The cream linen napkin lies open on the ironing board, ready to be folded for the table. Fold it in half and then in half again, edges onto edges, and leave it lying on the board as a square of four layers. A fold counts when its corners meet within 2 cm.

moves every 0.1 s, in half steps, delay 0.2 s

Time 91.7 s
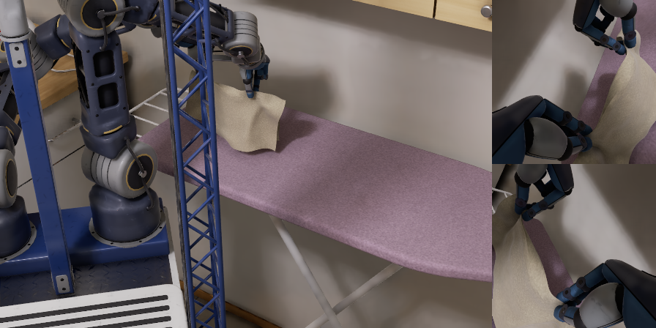C533 R495712653501600505523494597000t513527604i521537604m505538606r491536547e427633589 L467712675505600503409506459000t514467605i522460605m503460605r492464547e367700673

R477498516507466499500 L488498506501534494500e485534508
R477498516507466499500 L489498504501534494500e488536507
R477498516506466501500 L488498506502534492500
R476500517508466502500 L490500506502534492500
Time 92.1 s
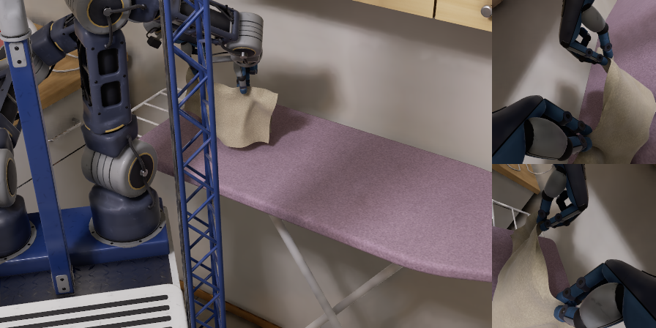C533 R490712657500599511498489599000t513527604i520537604m505538606r491536547e430633591 L465712677510599502402510483000t514467605i522460605m503460605r492464547e364707675

R476498517510466502500 L491498505500534491500
R476498517510466502500 L492498503500534491500
R474500518508466502500 L491498505500534491500e512536503
R474500518507466503500 L491500505497534492500
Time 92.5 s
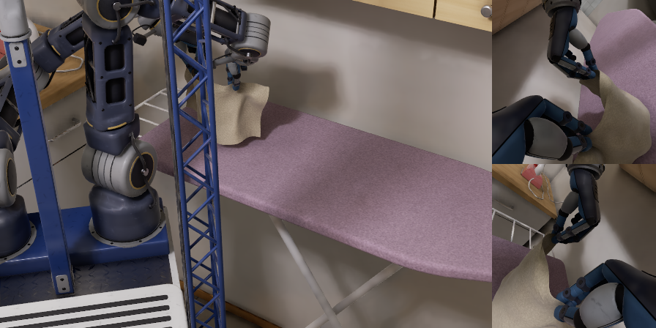C533 R485712662496599517473483595000t513527604i520537604m505538606r491536547e434633597 L463712679517599499402517508000t514467605i522460605m503460605r492464547e363713676

R475498519509466504500 L494500504497534492500
R475498519511466505500 L494498504498534490500e511512501
R474500518508466506500 L494498504498534490500e509504500
R473500520508466506500 L494498504495534491500
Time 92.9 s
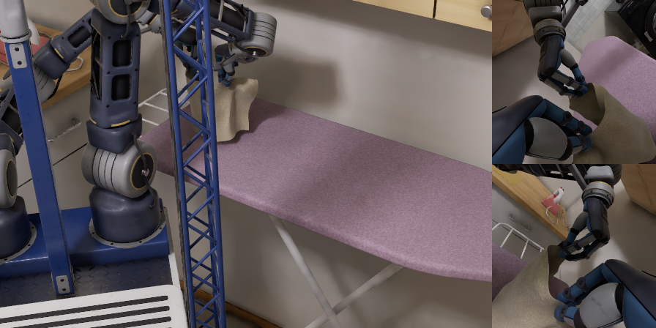C533 R479712666488597521450476583000t512527604i520537604m505538606r491536547e438634604 L462712680522597492408524533000t513467605i522460605m503460605r492464547e366719676

R474498521508466506500 L494500504495534491500e518498500
R474498521509466509500 L494500504494534490500e514496498
R475498519507470508500 L494498504494532490500
R484500510505482504500 L497498501496520494500
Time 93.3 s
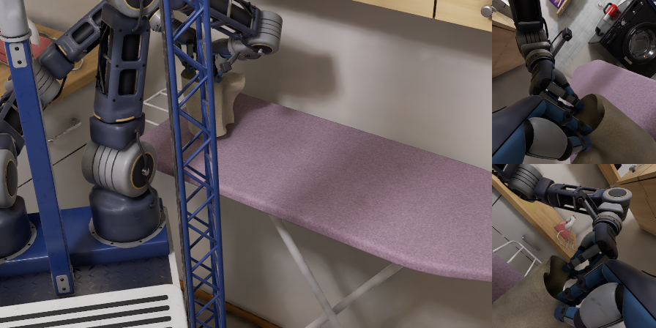C533 R473712672476595522431467564000t512526604i520537604m505538606r491536547e442635612 L461712681526594481423533555000t513467605i522460605m503460605r492464547e369719676

hold
hold
R499498497500500500500
hold
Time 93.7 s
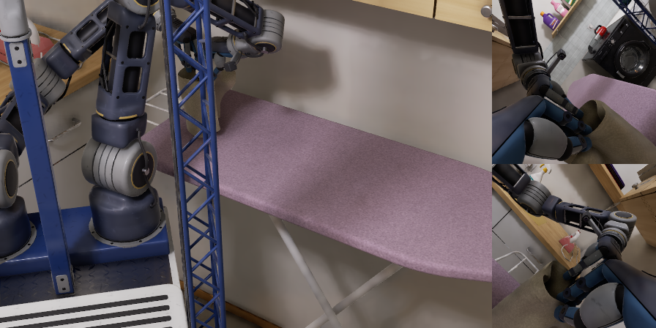C533 R471712673474594522428466560000t512526604i520537604m505538606r491536547e444636615 L461712681527594478428535560000t513467605i522460605m503460605r492464547e371719676

hold
hold
hold
hold
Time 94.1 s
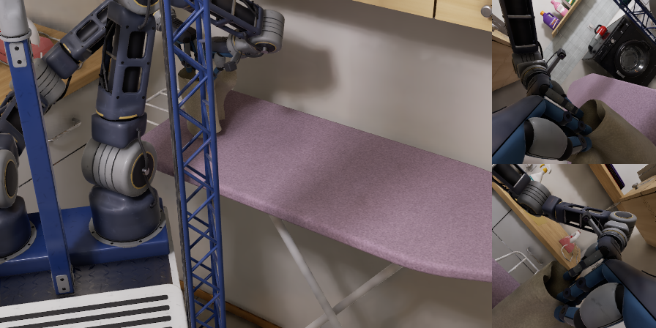C533 R471712673474594522428466560000t512526604i520537604m505538606r491536547e444636615 L461712681527594478427535559000t513467605i522460605m503460605r492464547e371719676

hold
hold
hold
hold
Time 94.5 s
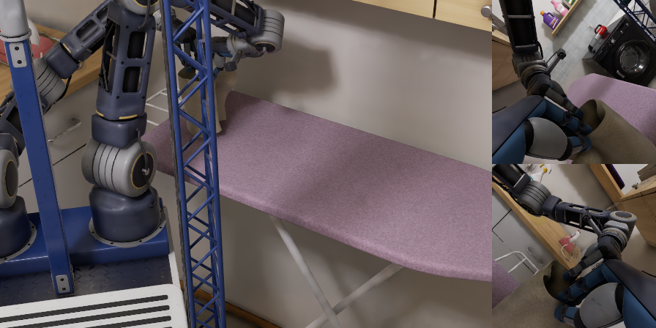C533 R471712673474594522428466560000t512526604i520537604m505538606r491536547e444636615 L461712681527594478427535559000t513467605i522460605m503460605r492464547e371719676

hold
hold
hold
hold
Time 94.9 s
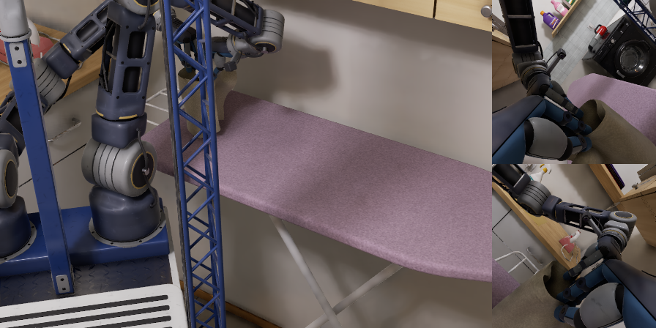C533 R471712673474594522428466560000t512526604i520537604m505538606r491536547e444636615 L461712681527594478427535559000t513467605i522460605m503460605r492464547e371719676

hold
hold
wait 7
R504514495502500501500 L503514495
R511532490503500504500 L510532489
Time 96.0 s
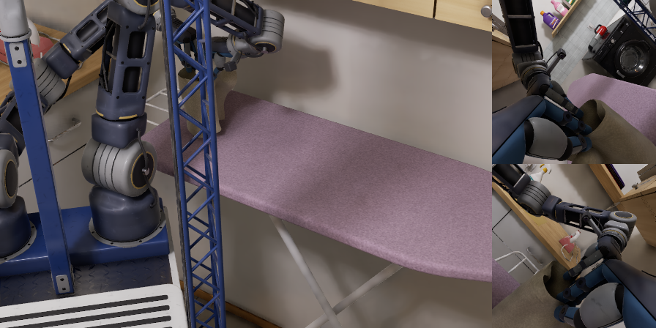C533 R471712673474594522428466560000t512526604i520537604m505538606r491536547e444636615 L461712681527594478427535559000t513467605i522460605m503460605r492464547e371719676

R519540483 L518540482
R527538475503500504500 L525536474502502501500
R536534466 L538530467
R546528460503500504500e522508515 L548520459503500504500e531508495
